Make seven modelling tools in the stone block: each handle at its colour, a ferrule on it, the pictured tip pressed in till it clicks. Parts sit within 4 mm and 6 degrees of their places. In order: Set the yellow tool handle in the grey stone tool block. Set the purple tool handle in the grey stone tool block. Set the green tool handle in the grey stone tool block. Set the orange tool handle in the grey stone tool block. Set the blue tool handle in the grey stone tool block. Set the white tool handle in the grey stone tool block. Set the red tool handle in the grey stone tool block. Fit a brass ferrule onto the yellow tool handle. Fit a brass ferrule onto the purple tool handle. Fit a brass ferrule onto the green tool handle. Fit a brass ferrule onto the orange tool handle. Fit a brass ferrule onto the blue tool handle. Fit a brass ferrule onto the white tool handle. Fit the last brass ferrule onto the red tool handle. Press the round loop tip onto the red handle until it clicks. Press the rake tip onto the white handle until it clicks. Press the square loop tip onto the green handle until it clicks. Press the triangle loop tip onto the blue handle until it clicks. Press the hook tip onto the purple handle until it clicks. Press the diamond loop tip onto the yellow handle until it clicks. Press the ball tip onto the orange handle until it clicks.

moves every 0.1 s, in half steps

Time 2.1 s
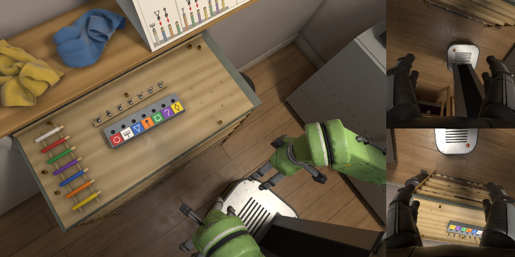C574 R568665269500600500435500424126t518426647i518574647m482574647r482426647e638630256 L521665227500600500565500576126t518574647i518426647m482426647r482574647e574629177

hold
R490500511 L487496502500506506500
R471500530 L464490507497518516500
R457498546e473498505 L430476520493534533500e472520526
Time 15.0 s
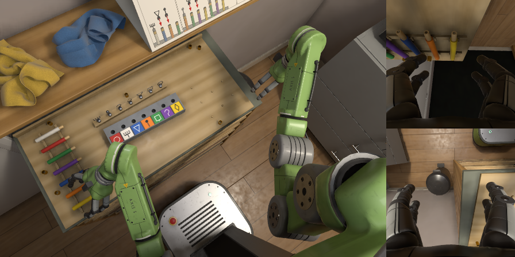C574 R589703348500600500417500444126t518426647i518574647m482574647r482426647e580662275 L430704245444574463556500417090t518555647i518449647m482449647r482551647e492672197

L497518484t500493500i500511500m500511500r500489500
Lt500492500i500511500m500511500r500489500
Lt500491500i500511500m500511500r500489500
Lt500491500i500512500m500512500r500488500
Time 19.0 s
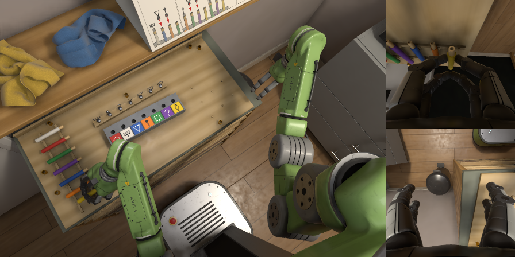C574 R589703348500600500417500444126t518426647i518574647m482574647r482426647e580662275 L437703251449580469556504417009t518513646i518488646m482494645r482506645e491670199

L573484589531498471500e492482542
L574490593531498466500e491482545
Re500502500 L573492595529496464500e490478547
Re500504500 L574490593530496462500e489476545
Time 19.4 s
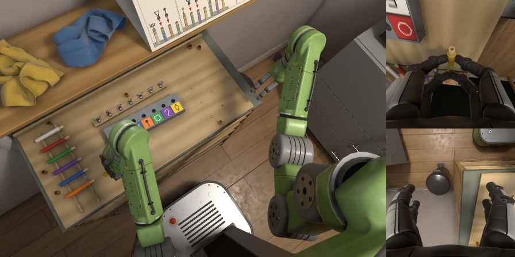C574 R589703348500600500417500444126t518426647i518574647m482574647r482426647e579662275 L453701271469594487559509420009t518513646i518488646m482494645r482506645e490666208

L575484589531494458500e489486545
L576478585532494456500
L576470579533496454500
Re499498502 L576460575535496455500e490502522
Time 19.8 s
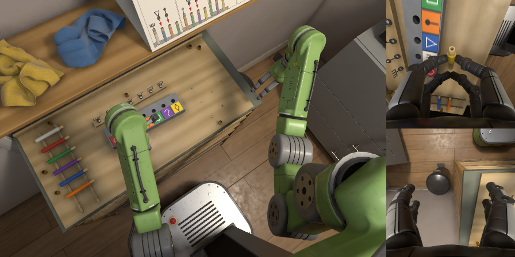C574 R589703348500600500417500444126t518426647i518574647m482574647r482426647e580663275 L470697290498600507565506424009t518513646i518488646m482494645r482506645e488662216

L570458573537496454500
L566464573537494454500
L559476580538496456500
L553490586538496456500
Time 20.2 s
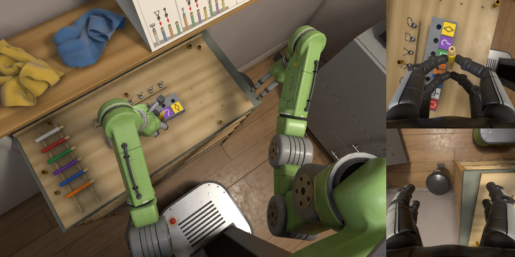C574 R589703348500600500417500444126t518426647i518574647m482574647r482426647e580662275 L485690307529590532569504427009t518513646i518488646m482494645r482506645e486665220

L543504591535498459500
L531514587532498462500
L519518568522498474500
L508516543514498484500
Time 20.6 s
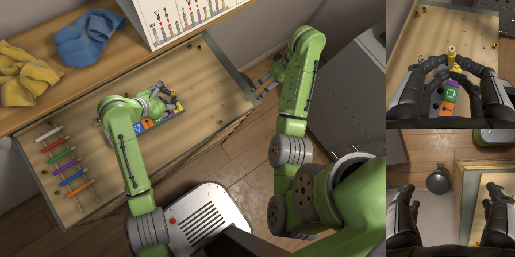C574 R589703348500600500417500444126t518426647i518574647m482574647r482426647e580662275 L494692325549573548570500428009t518513646i518488646m482494645r482506645e484671225

L502508518t500490496i500513495
hold
L499500497
hold
